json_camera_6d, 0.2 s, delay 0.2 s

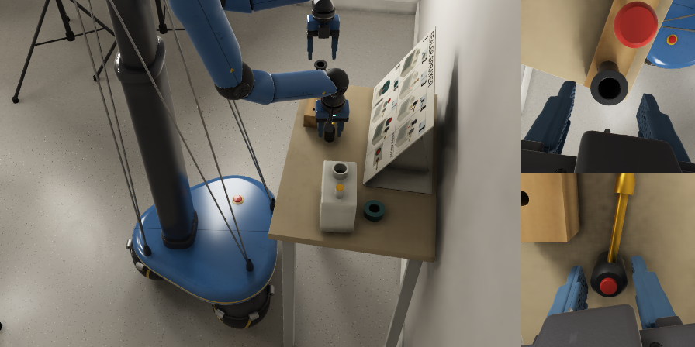R 209 -128 1813, 3 54 84, 100 -1 -3, 45. L 191 -371 1862, 3 75 66, -100 1 4, 62. Base. Camera 1326, -4 -65 -76
{"right": {"position": [0.209, -0.128, 1.813], "rotation": [0.010, -0.842, 0.540, 0.999, -0.009, -0.033], "gripper": 0.045}, "left": {"position": [0.191, -0.371, 1.862], "rotation": [-0.019, 0.658, -0.753, -0.999, 0.012, 0.036], "gripper": 0.062}, "base": [0.000, 0.000, 0.000]}

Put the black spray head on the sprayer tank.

{"right": {"position": [0.210, -0.126, 1.818], "rotation": [0.010, -0.838, 0.546, 0.999, -0.012, -0.036], "gripper": 0.005}, "left": {"position": [0.190, -0.371, 1.862], "rotation": [-0.019, 0.657, -0.753, -0.999, 0.012, 0.036], "gripper": 0.062}, "base": [0.000, 0.000, 0.000]}
